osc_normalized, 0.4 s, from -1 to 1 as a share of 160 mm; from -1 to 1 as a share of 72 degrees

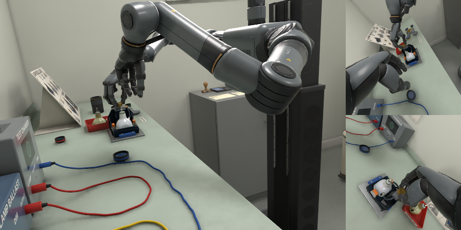R 574 -141 121, -1 0 -100, 91 41 -1, 16, tips 16 31 123, 25 64 124, 6 62 123, -13 42 57. L 535 110 193, 0 0 -100, -31 95 0, 31, tips 16 -23 124, 26 -70 125, 6 -71 125, -13 -41 66. Base. Camera 637 889 322, -25 -93 -26, -95 28 -10

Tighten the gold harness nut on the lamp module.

[0.004, -0.002, 0.002, 0.001, -0.001, -0.641, 0.97, 0.000, 0.000, 0.000, 0.000, 0.000, 0.000, 0.000, 0.000, 0.000, -0.001, 0.007, -0.006, 0.000, 0.000, 0.000, 0.000, 0.000, 0.000, 0.36, 0.000, 0.000, 0.000, 0.000, 0.000, 0.000, 0.000, 0.000, 0.000, 0.000, 0.000, 0.000, 0.000, 0.000, 0.000]
